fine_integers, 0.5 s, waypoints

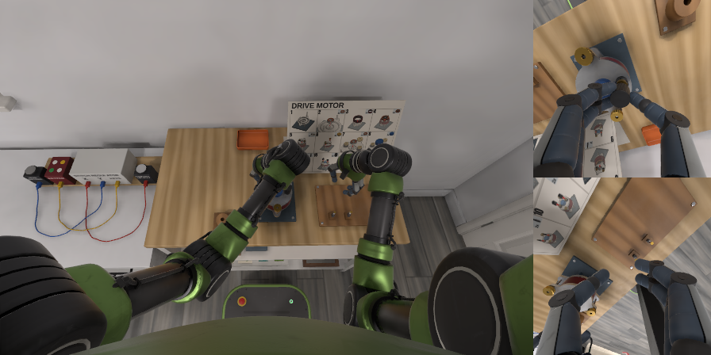R 469 -246 1054, 0 0 -100, -70 -72 0, 35, tips 0 -27 146, 12 26 147, -12 26 147. L 486 0 1016, 0 1 -100, 44 90 1, 16, tips 0 17 144, 12 -16 146, -12 -16 146. Base. Head 0 62. Camera 98 -1 1803, 47 0 -88, 0 -100 0
46932,-24614,105389,29093,-11848,57,3496,0,-2650,14572,1151,2556,14656,-1152,2555,14656,48628,22,101586,7025,30607,212,1583,0,1672,14364,1151,-1610,14608,-1152,-1632,14599,0,0,0,-6,10825

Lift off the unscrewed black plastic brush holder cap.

46917,-24602,105398,29093,-11848,57,3545,0,-2677,14578,1151,2591,14664,-1151,2591,14664,48652,87,103952,7025,30617,222,138,0,-1118,12876,1152,773,13536,-1151,868,13499,-3,10,0,-4,10825
